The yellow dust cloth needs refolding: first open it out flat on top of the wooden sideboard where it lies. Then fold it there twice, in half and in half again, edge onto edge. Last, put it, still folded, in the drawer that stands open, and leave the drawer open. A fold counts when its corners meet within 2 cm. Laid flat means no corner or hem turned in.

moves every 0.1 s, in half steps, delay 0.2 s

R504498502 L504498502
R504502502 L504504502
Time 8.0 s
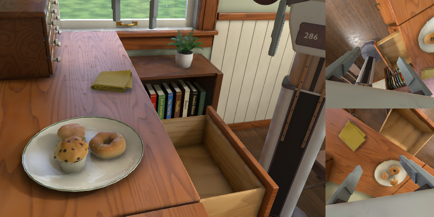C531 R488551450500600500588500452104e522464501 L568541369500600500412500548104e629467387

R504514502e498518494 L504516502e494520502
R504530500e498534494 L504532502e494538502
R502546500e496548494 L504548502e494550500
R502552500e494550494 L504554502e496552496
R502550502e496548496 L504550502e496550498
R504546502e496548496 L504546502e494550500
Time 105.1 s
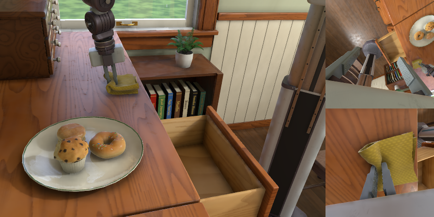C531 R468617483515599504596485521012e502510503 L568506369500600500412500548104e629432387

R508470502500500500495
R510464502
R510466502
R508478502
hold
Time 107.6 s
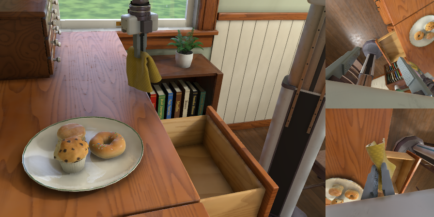C531 R494589476503600498575499566010e507488527 L568506369500600500412500548104e629433387

R611510449494424490500
R611514451496424490500
R599530455500428494500
R585550463502436500500e485574406
R565576476508450510500e489572392
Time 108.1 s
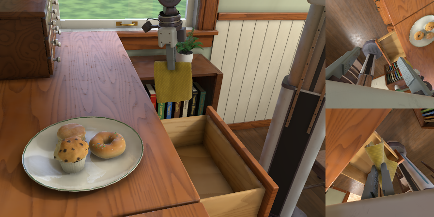C531 R520592462513599499519498598010e503497517 L568506369500600500412500548104e629432387

R546588487513464518500e496566382
R532598495517470524500e502564376
R522600499515474524500e514560380
R516598500511482518500e521560413
R510594500504490510500e523554455
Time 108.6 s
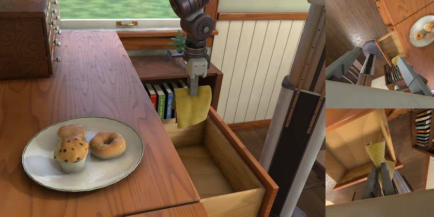C531 R535613456502599513478488597010e502518485 L568506369500600500412500548104e629432387

R508594502e524554483
R504592500e526554495
R508584484e530554485
R513574466
R518562443
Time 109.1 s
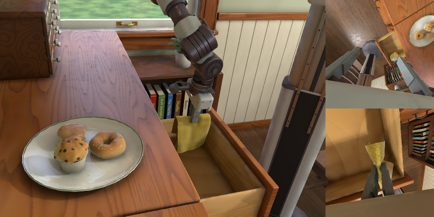C531 R537635456495598517472483595010e507529478 L568506369500600500412500548104e629432387

R522552433500500500500
R524546427
R524542429498500500500
R524538431496498500500
R522536431496498500500
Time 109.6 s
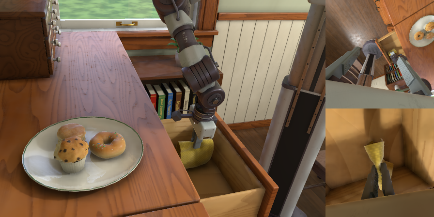C531 R541652441495599517473483595010e518542464 L568506369500600500412500548104e629432387

R522536433494498498500
R520534435490500498500
R520534441486500496500
R518534443482498497500
R517530451482498497500
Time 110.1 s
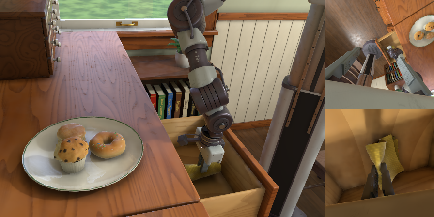C531 R546661426496599512473487595010e526547455 L568506369500600500412500548104e629432387

R513524460484500496500
R509514478490500496500
R506504492
hold
hold
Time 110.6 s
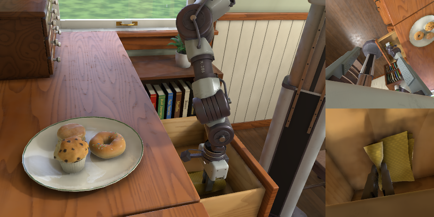C531 R549668415500600501472499596010e531551452 L568506369500600500412500548104e629432387

R500496500498500500534
R502494500
R502492500
R502492500498500500500
R502492500
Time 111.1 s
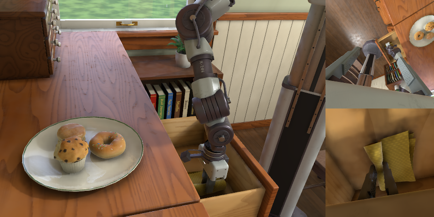C531 R549668415500600500472500596021e531551453 L568506369500600500412500548104e629432387

R502490502
R502476502
R502460504500500500486
R498440510
R497430524
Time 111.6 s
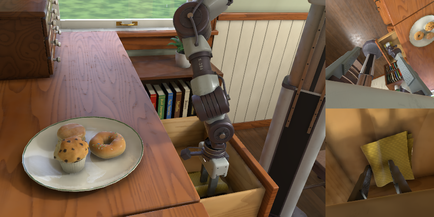C531 R549665415500600499472501596044e527548455 L568506369500600500412500548104e629432387

R487442544
R484464561e459472543
R486484558
R489490544
R497496524
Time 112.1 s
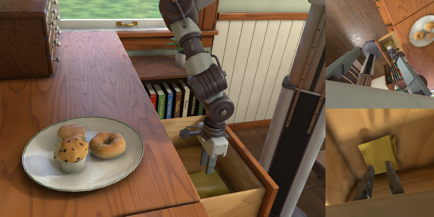C531 R547653422500600499472501596030e518542462 L568506369500600500412500548104e629432387

hold
hold
R502498500
hold
hold
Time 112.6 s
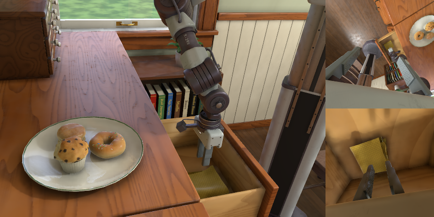C531 R545652428500600499472501596030e516540467 L568506369500600500412500548104e629432387

R492518504500500500492
R482540507
R476556509
R476556507
R482548505500500502500
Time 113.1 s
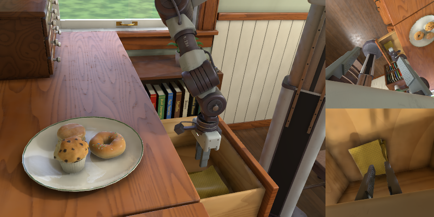C531 R543655428500600499472501596022e517542467 L568506369500600500412500548104e629432387

R490538504
R494532502
R498528502500500500500
R498518500
hold
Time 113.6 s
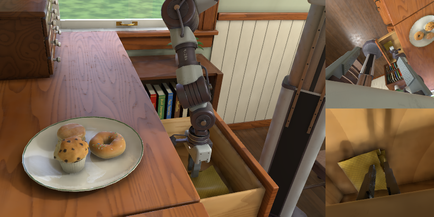C531 R539668429500600500472500596022e523548465 L568506369500600500412500548104e629432387

hold
hold
R504500498500500500490
R506502496500502500490
R506502492500502500490
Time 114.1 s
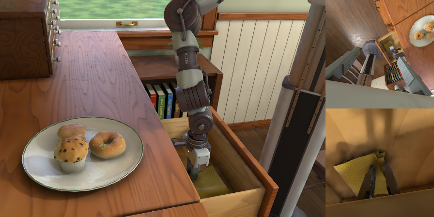C531 R538670429500600500472500596022e523549465 L568506369500600500412500548104e629432387

R506502492500500500492
R504502494500500500494
R504500498500500500494
R502500500500500500494
R502498500500500500495
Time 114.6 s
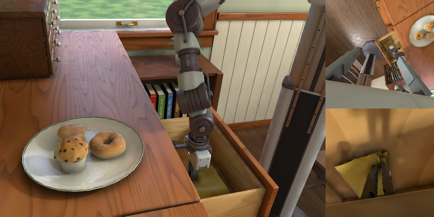C531 R539671428500600500473500596012e525550463 L568506369500600500412500548104e629432387

R502488500
R504480502
R502476502
R502480502
R502486500
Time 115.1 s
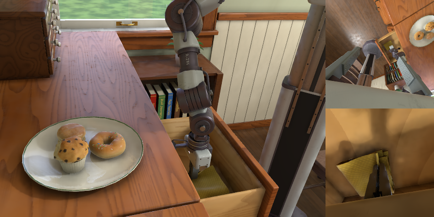C531 R539669427500600500473500596003e524549464 L568506369500600500412500548104e629432387

hold
hold
hold
R506488508
R508480514500498502500
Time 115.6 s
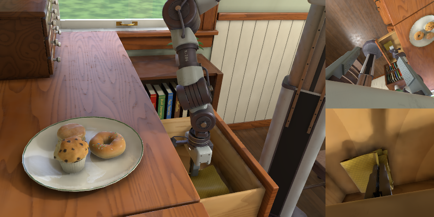C531 R539667427500600500473500596003e522547464 L568506369500600500412500548104e629432387

R511488518
R511504518
R508520514
R504524506500500500519
R502516500
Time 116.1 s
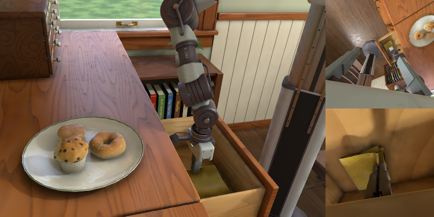C531 R541665430499600500472500596003e521547467 L568506369500600500412500548104e629432387

hold
R502496500
R502494504
R498492516
R495488528500500500508
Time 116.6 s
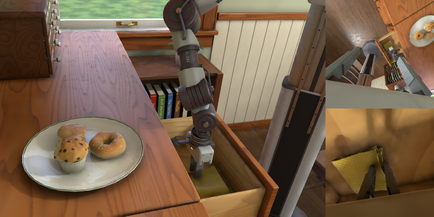C531 R541668431500600500472500596022e522548466 L568506369500600500412500548104e629432387

R497472528
R504452516e472470513
R512438502
R518434493
R518444489
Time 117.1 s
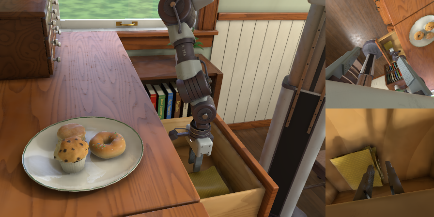C531 R541663435500600500472500596030e518545471 L568506369500600500412500548104e629432387

R514458490
R508480496
hold
R502498500
hold
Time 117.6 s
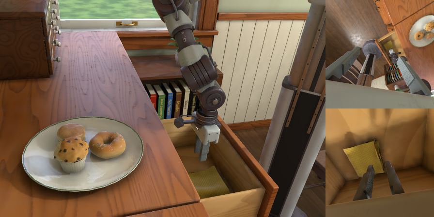C531 R543652433500600500472500596030e514539471 L568506369500600500412500548104e629432387

hold
hold
R496518494500500500492
R488540486
R483554482
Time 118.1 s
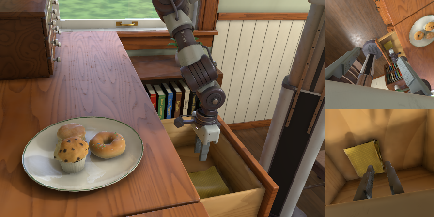C531 R543652433500600500472500596030e514539471 L568506369500600500412500548104e629432387

R483556482
R488550488
R492540492
R496532496
R498528500
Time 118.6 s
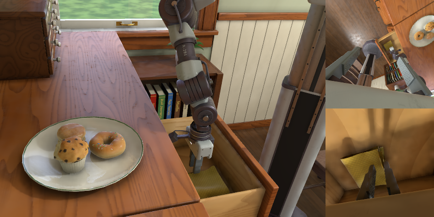C531 R540664430500600501472500596022e520545466 L568506369500600500412500548104e629432387

R500518500
hold
hold
hold
R502500498500500500490
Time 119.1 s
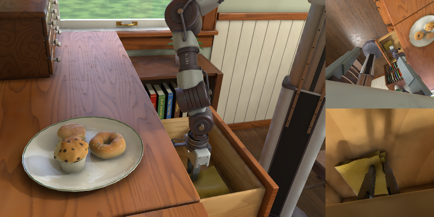C531 R539670429500600500472500596022e524549464 L568506369500600500412500548104e629432387

R502502494500500500490
R504504492500500500490
R504502492500500502493
R504502494500500502495
hold
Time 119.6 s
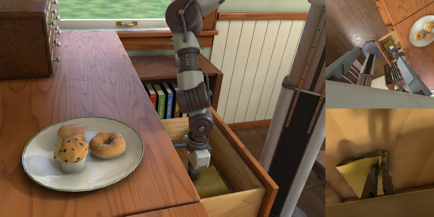C531 R539671428500600500472500596011e524549463 L568506369500600500412500548104e629432387

hold
R502496502
R504482502
R504470504
R504464508
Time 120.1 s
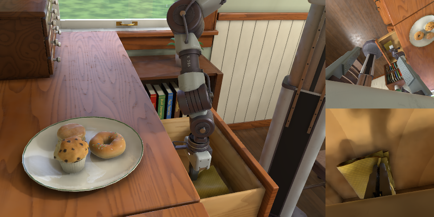C531 R539671427499600500472500596003e524549463 L568506369500600500412500548104e629432387

R502468512
R501480518
R501492522
R500498516
hold
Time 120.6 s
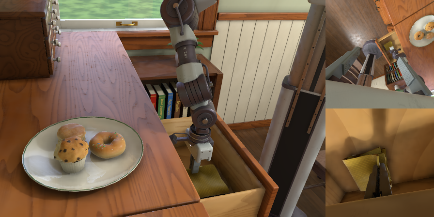C531 R539664429499600500472500596003e520546466 L568506369500600500412500548104e629432387

R502498502
hold
hold
R500508500
R500518500498500498500
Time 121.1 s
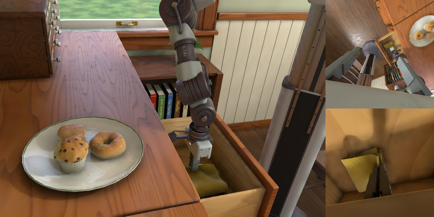C531 R539664431499600500472500596003e520546468 L568506369500600500412500548104e629432387

R500522498
R502520498500500500519
R502510498500500500500
hold
R502494502
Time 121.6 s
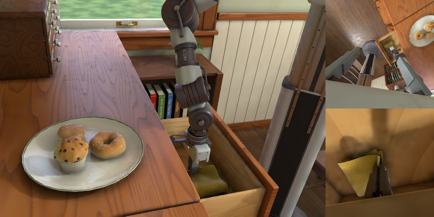C531 R539669431500600500472500596009e522548466 L568506369500600500412500548104e629432387

R502494504
R497494518
R493492530500500500507
R499476534e479480521
R509458524e472472517
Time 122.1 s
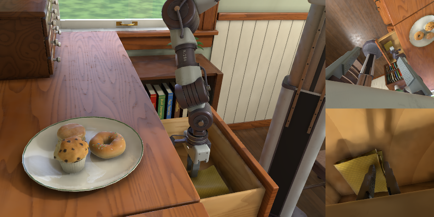C531 R538668432500600500472500596022e521548468 L568506369500600500412500548104e629432387

R520438505
R528430493
R528438483
R522454483
R514476490
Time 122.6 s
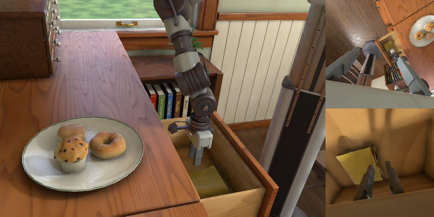C531 R541656435501600499472501596029e514540472 L568506369500600500412500548104e629432387

R506490496
hold
hold
hold
R504480498500500500540
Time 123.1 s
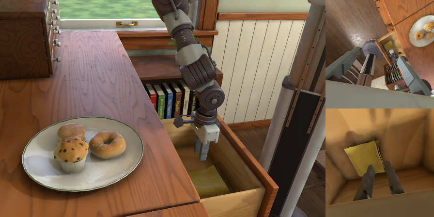C531 R543652434501600500472500596029e514539471 L568506369500600500412500548104e629432387

R504458494500500502540
R506432488500500502540
R510416486500500500540
R510404484500500500534
R510400486
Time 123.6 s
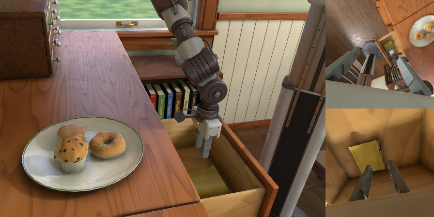C531 R544642432500600499472501596050e511534471 L568506369500600500412500548104e629432387

R510396484
R510398484e481438461
R510404484e482428451
R510418488e486426450
R508438492e493442462
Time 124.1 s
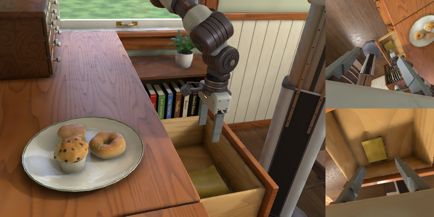C531 R546618428500600499472501596079e506521464 L568506369500600500412500548104e629432387

R506458496502500502500e495460474
R504478500e500480484
hold
hold
hold
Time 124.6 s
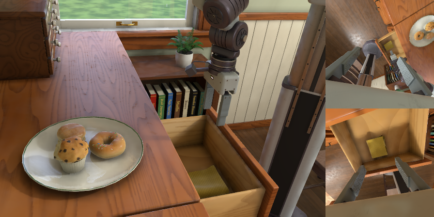C531 R547606426499600499472500596079e504512459 L568506369500600500412500548104e629432387

hold
hold
R504498500
hold
R504498500
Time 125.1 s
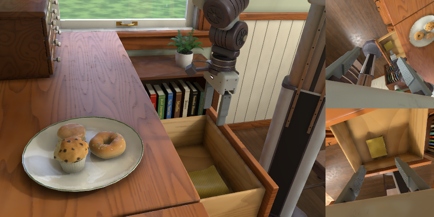C531 R546606426499600500472500596079e504512459 L568506369500600500412500548104e629432387

hold
hold
hold
hold
hold
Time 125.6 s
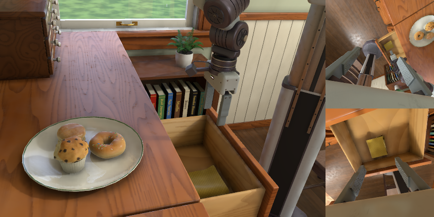C531 R547606425499600500472500596079e504512458 L568506369500600500412500548104e629432387

hold
hold
hold
hold
hold
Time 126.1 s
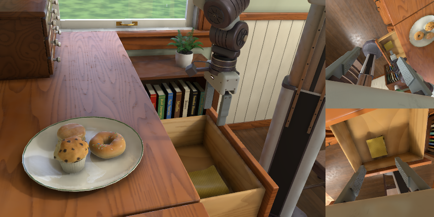C531 R547606425499600500472500596079e504512458 L568506369500600500412500548104e629432387

hold
hold
hold
hold
hold
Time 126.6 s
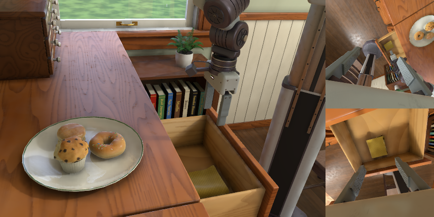C531 R547606425499600500472500596079e504512458 L568506369500600500412500548104e629432387

done
